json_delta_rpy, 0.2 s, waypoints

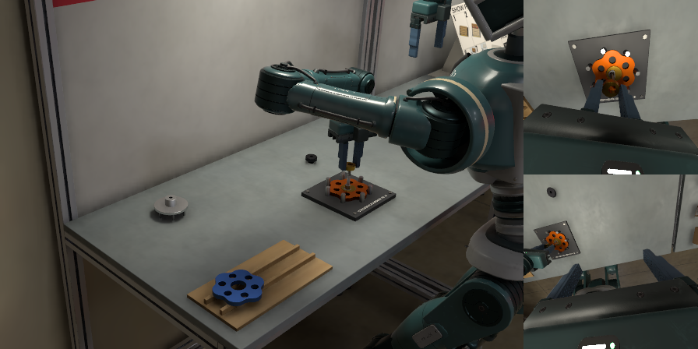R 339 -200 331, -1 0 -100, 0 -100 0, 110. L 345 79 94, 1 0 -100, -34 -94 0, 29. Base. Camera -495 1285 818, 61 -65 -46, -72 -69 3

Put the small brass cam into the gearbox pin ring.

{"right": {"position": {"x": 0.4, "y": 0.6, "z": 0.0}, "rotation": {"roll": 0.3, "pitch": -0.4, "yaw": 0.0}}, "left": {"position": {"x": 0.7, "y": 0.0, "z": -7.4}, "rotation": {"roll": -0.1, "pitch": 0.2, "yaw": 0.2}, "grip": 0.01}}
